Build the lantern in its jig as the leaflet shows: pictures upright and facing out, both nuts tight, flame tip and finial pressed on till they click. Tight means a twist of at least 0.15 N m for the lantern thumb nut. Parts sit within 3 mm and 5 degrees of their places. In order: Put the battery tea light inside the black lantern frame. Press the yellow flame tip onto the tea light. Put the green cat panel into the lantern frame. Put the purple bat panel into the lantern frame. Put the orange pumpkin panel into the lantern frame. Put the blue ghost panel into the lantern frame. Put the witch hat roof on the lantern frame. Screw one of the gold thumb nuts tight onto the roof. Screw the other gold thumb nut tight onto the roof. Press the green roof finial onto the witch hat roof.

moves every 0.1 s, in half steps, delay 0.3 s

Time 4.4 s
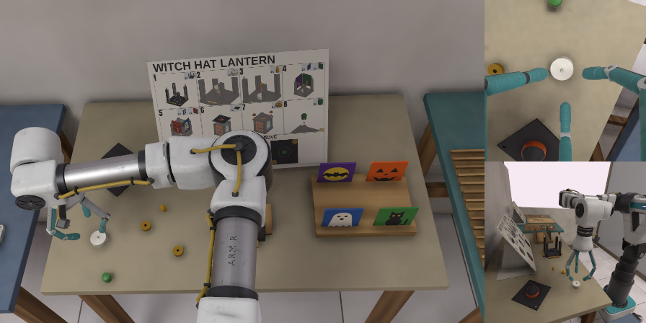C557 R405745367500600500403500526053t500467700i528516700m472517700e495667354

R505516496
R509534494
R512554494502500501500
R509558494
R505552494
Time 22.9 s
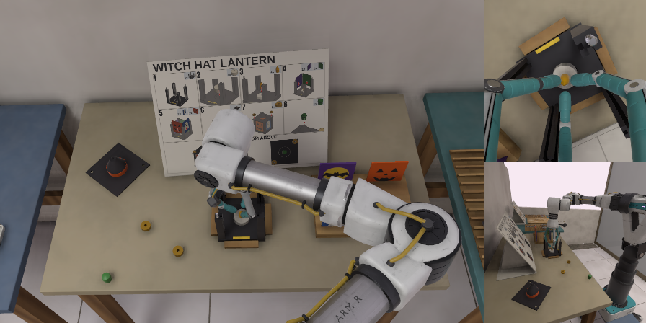C557 R491746378502600501449500586017t500486699i513508698m487508698e561668320

R614456488499518502500
R627474487499520502500
R629480491500520500500
R628484493500522500500
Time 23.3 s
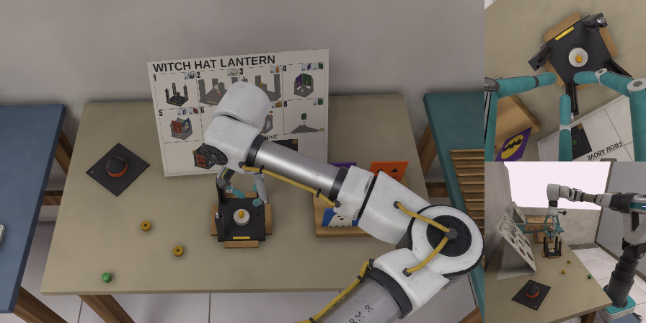C557 R503728377502600501455500590026t500481700i517510699m483510699e568661310

R624486495500522500500
R624488495498522499500e525500444
R624488495500520497500
R624486495501520498500
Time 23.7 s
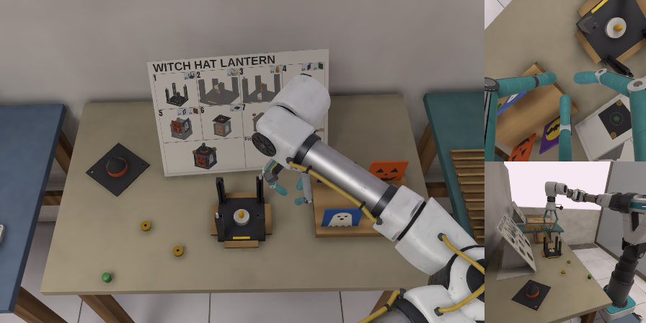C557 R527725376500600500468500595026t500481700i517510699m483510699e576662296

R624486495500522500500
R626486494500522500500
R626490492500522500500
R623498489501520498500
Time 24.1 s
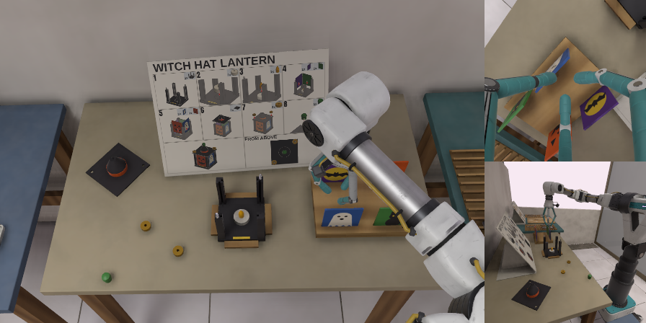C557 R547724375501600500479500598026t500481700i517510699m483510699e579662289

R613510489501518498500
R579526491501514498500
R544538495
R515530496
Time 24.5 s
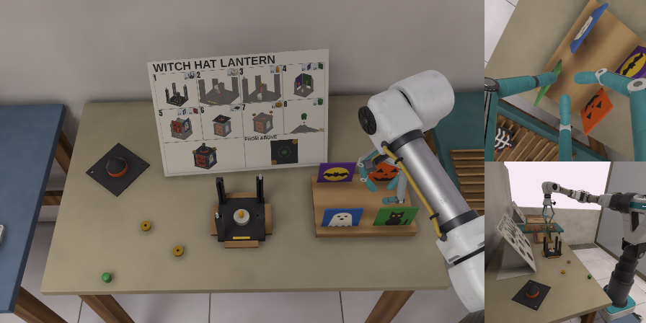C557 R571722374499600500492500600026t500481700i517510699m483510699e580663283

hold
hold
hold
R490512497t500498500i502501501m498501500
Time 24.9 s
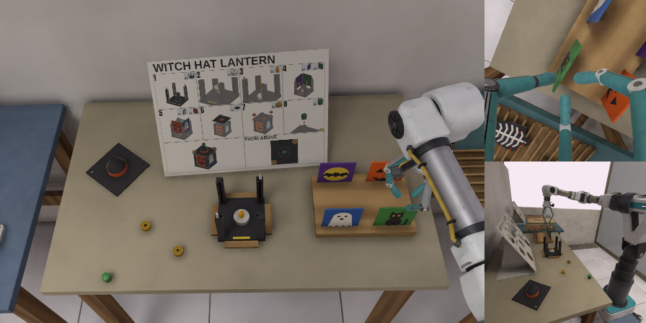C557 R582728373500600500499500600026t500481700i517510699m483510699e581665281

R484526495500502500500
R482536494
R486538495
R491536496
